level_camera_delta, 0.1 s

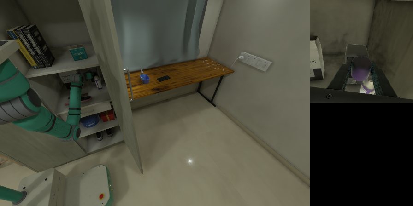R -615 558 1031, -14 32 94, 99 0 14, 46. Camera 751, 0 68 74, 100 0 0

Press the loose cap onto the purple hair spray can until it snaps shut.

R523501513499503499487
